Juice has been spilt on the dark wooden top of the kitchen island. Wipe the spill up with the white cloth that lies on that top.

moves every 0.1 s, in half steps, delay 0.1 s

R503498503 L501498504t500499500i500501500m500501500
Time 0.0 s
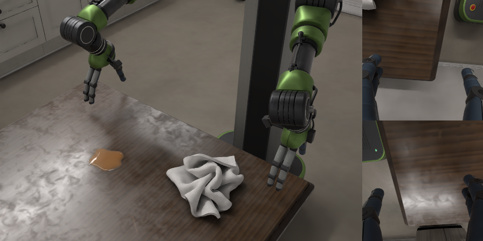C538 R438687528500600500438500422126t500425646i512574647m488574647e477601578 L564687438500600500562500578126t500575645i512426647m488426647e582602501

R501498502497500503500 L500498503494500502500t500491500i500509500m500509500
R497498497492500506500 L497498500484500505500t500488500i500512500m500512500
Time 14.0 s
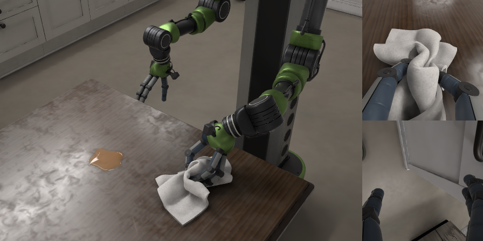C538 R470728569471589464445454431126t500425646i512574647m488574647e530672645 L501693436443561445433505574014t500515644i512492648m488476644e587666528

L356504545
L355504546
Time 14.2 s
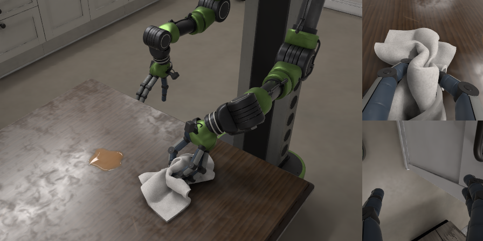C538 R470728569471589464445454431126t500425646i512574647m488574647e530672645 L487693439443562445433505574014t500515644i512492648m488476644e581664527

L356504548
L359504548m500505499
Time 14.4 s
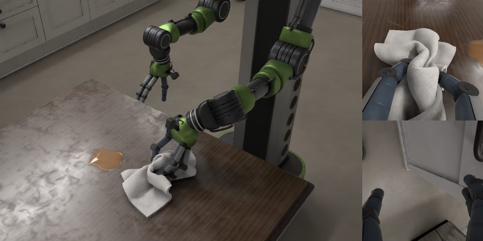C538 R470728569471589464445454431126t500425646i512574647m488574647e530672645 L479693442444562445433505574014t500515644i512492648m488476644e578663526

L369504548
L380504546
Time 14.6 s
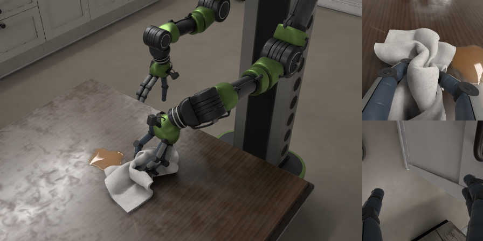C538 R470728569471589464445454431126t500425646i512574647m488574647e530672645 L467693445444562445433505574014t500515644i512492648m488476644e572660525

L396504544
L408504539
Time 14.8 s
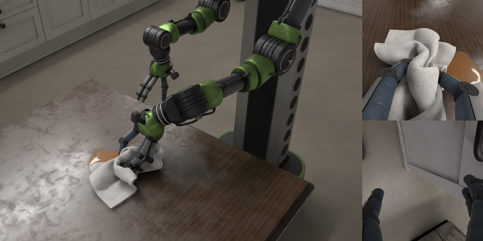C538 R470728569471589464445454431126t500425646i512574647m488574647e530672645 L458693449443562445433505574014t500515644i512492648m488476644e566657525

L415504536
L417504534m500505499
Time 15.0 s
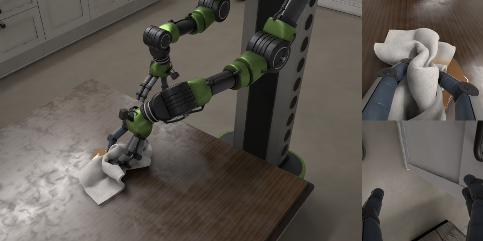C538 R470728569471589464445454431126t500425646i512574647m488574647e530672645 L450693451443562445433505574014t500515644i512492648m488476644e561655524

L418506536
L420506535
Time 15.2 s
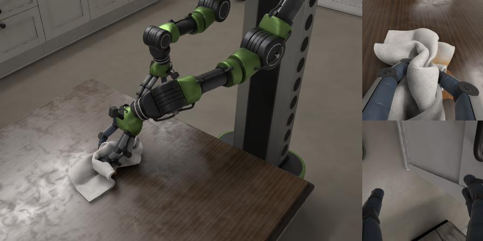C538 R470728569471589464445454431126t500425646i512574647m488574647e530672645 L444693454443562445433504574013t500515644i512492648m488476644e557652524

L421504536
L424504539
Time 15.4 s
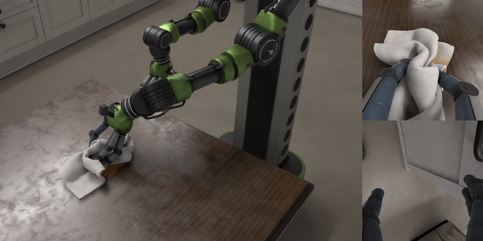C538 R470728569471589464445454431126t500425646i512574647m488574647e530672645 L437693456443561445433505574013t500515644i512492648m488476644e552648523

L442504552
L467504563
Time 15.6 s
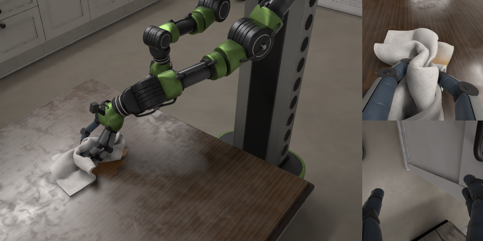C538 R470728569471589464445454431126t500425646i512574647m488574647e530672645 L431693459443561445433505574013t500515644i512492648m488476644e547643523

L507504562
L542504548
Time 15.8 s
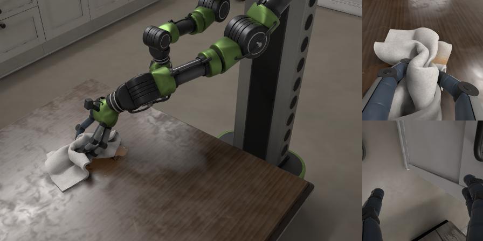C538 R470728569471589464445454431126t500425646i512574647m488574647e530672645 L428693464443561445433505574013t500515644i512492648m488476644e545642524

L567504522t500477489
L580506499
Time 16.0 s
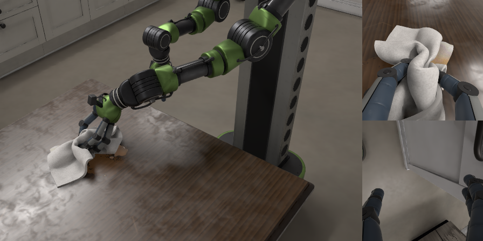C538 R470728569471589464445454431126t500425646i512574647m488574647e530672645 L433693468443561445433504574013t500515644i512492648m488478644e550650529

L584504480
L585504472
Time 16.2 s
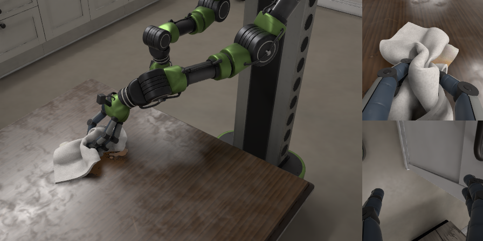C538 R470728569471589464445454431126t500425646i512574647m488574647e530672645 L439693467443561445433504574012t500515644i512492649m488479644e556654530

L586504469t500476489m500503500
L586504469
